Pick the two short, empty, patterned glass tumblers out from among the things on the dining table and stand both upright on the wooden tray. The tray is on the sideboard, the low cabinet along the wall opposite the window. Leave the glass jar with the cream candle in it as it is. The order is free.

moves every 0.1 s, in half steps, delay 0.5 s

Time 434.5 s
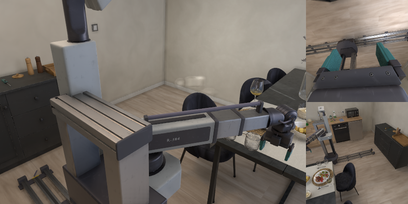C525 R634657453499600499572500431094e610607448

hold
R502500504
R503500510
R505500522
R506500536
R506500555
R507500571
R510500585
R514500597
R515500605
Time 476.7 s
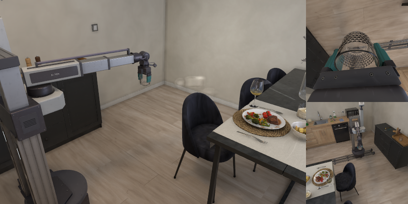C525 R478658679499600499572500431081e455607669

B500554500
B500549500
B500547500
B500543500
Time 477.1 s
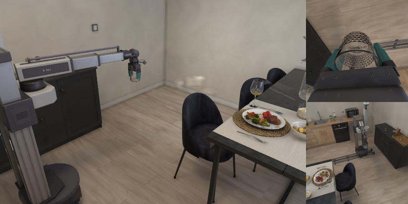C525 R458657698499600499572500431081e435607687

B500539500
B500534500
B500529500
B500525500
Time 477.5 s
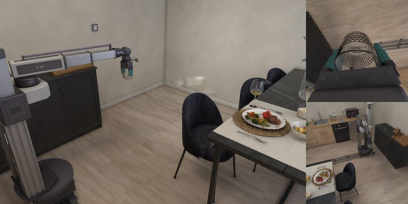C525 R442657713499600499572500431081e419607702

B501521500
B501516500
B500511500
B499506500
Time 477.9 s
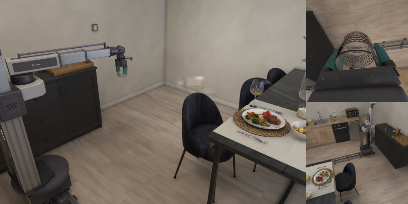C525 R430657724499600499572500431081e408607712

hold
hold
hold
hold
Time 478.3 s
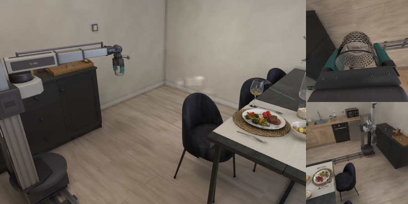C525 R424657730499600499572500431081e403607717

hold
hold
R494498504
R486498507
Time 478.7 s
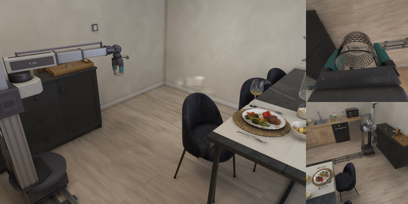C525 R424657730499600499572500431081e403607717

R471498514
R459500521
R442500532
R427500541
R411500548
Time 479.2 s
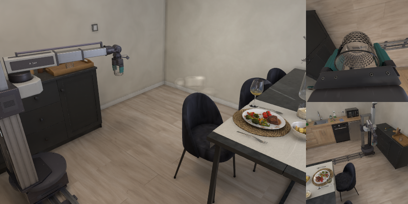C525 R423657730499600499572500431081e402607718

R400500552
R394500553
R392500555
R392500559
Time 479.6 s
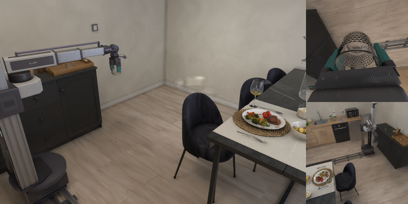C525 R414657735499600499572500431081e392607722

R392500559
R394500557
R415500543
R454500523
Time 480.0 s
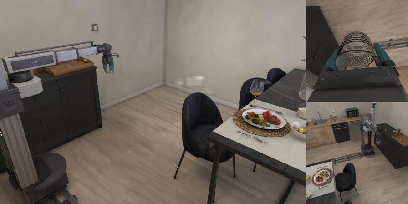C525 R398657744499600499572500431081e379607728

hold
hold
hold
R500500500
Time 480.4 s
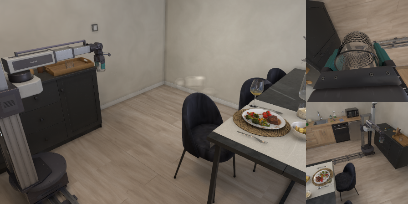C525 R375657756499600499572500431081e357607739

R498500502
R492500505
R481500511
R469500518
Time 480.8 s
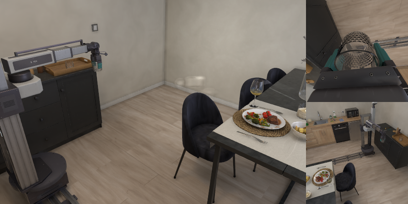C525 R371657758499600499572500431081e356607739

R452500527
R438500536
R423500543
R409500550
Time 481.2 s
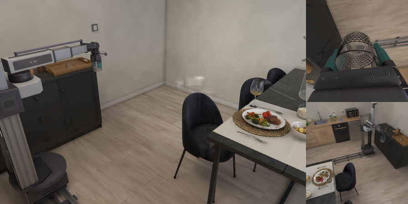C525 R370657759499600499572500431081e356607740

R400500552
R398500553
R398500553
R398500555
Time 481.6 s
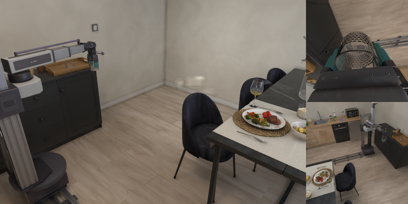C525 R361657764499600499572500431081e348607744

R396500555
R396500555
R396500555
R398500557
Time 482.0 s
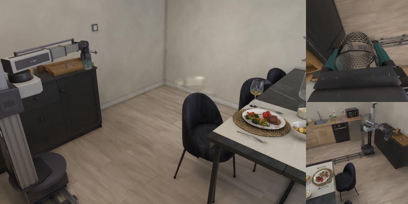C525 R342657774499600499572500431081e333607752

R398500557
R398500555
R398500553
R402500554
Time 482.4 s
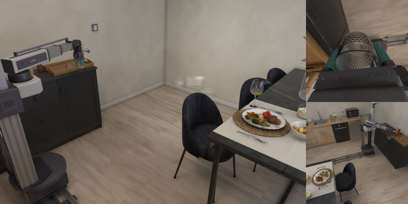C525 R319657786499600499572500431081e312607764

R423500543
R458500523
hold
hold
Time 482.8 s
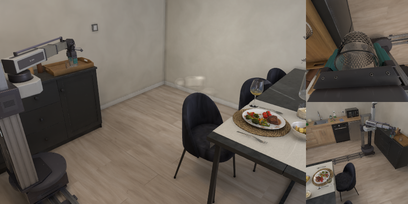C525 R299657797499600499572500431081e295607774

hold
R500500500
R496500502
R492500503
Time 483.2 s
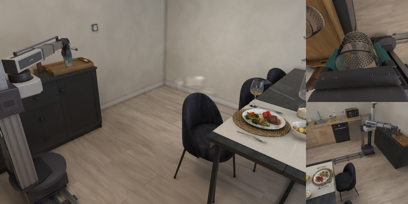C525 R289657803499600499572500431081e287607779

R479500509
R467500516
R454500523
R446500527
R440500530
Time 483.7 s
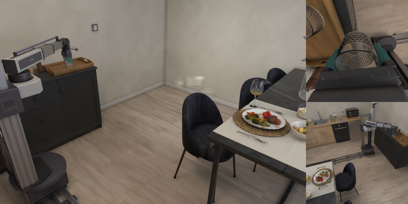C525 R289657803499600499572500431081e286607780

R438500532
R438500532
R436500530
R434500530
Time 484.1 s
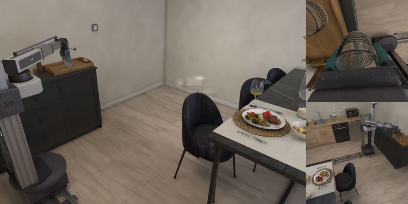C525 R282657806499600499572500431081e279607783

R436500534
R442500532
R450500527
R459500519
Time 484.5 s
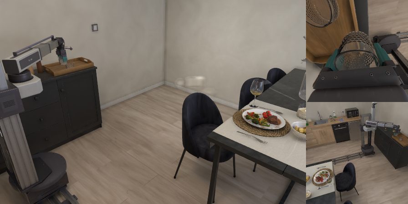C525 R271657812499600499572500431081e269607789

R473500514
R485500509
hold
hold
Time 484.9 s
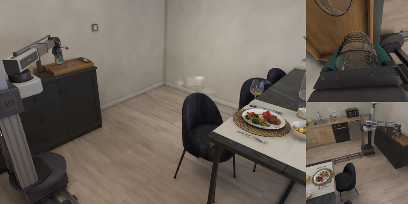C525 R260657818499600499572500431081e261607794

hold
hold
hold
R500504500
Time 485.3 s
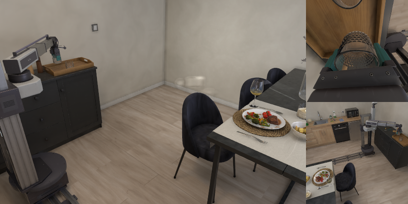C525 R254657821499600499572500431081e256607797

R500516500e500518500
R500534500e500534500
R500550500e500546500
R500562500e500552500
R500564500e500552500
R500562500e500550500
R500562500e500550500
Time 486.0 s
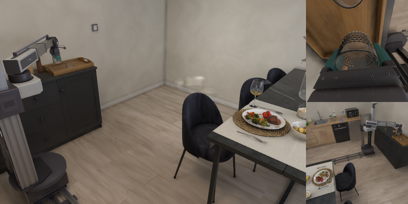C525 R254659821499600499572500431081e256610797

R500560500e500550500
R500556498e500550500
R500542498e500544500
R500522500e500524500
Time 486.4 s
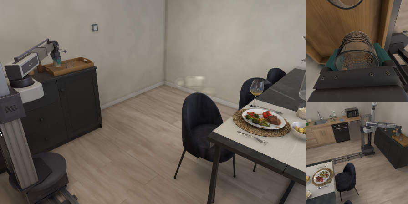C525 R254669821499600499572500431081e256620797

Re500508502
hold
hold
R500500500500500500514
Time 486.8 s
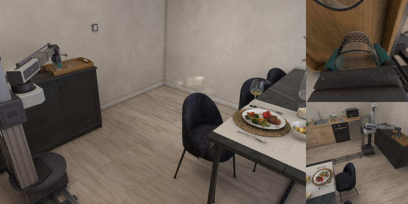C525 R254678821499600499572500431081e256628797

hold
hold
hold
hold
hold
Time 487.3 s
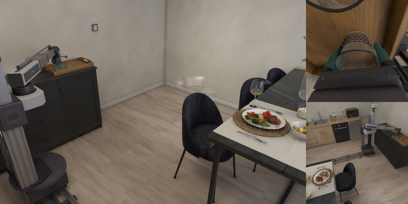C525 R254680821499600499572500431081e256631797

hold
hold
hold
R500494500
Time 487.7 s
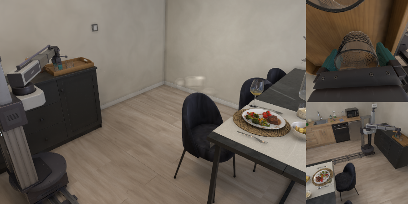C525 R254680821499600499572500431094e256631798

R500484500e500484498
R500468500e500468498
R500456498e500458498
R500444498e500452498
R500436500e500450500
R500438502e500450500
R500438500e500450500
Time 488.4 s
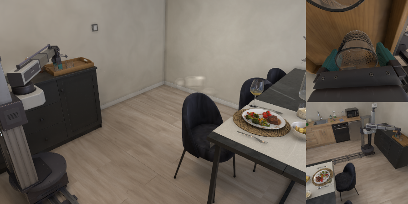C525 R254678821499600499572500431094e256628798

R500438500e500450500
R500436500e500450500
R500436500e500450500
R500436500e500450500
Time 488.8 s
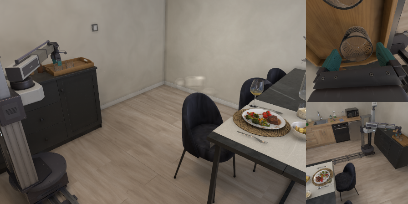C525 R254668821499600499572500431094e256618798

R500438500e500450500
R500438500e500450500
R500436500e500450500
R500436500e500450500
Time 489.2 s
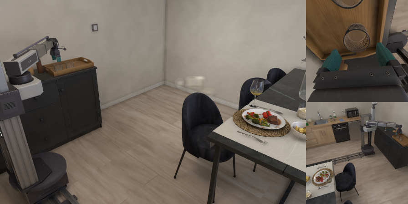C525 R254658821499600499572500431094e256608797

R500436500e500450500
R500440500e500450500
R500450500e500450500
R500464500e500464500
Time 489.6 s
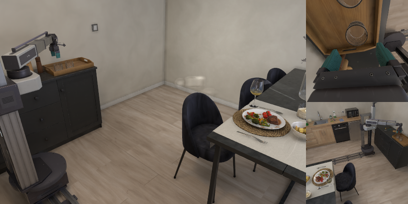C525 R254649821499600499572500431094e256600797

R500482500e500482500
hold
hold
hold
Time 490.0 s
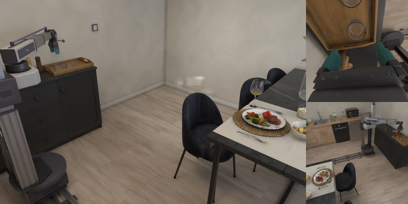C525 R254638821499600499572500431094e256588797

hold
hold
hold
hold
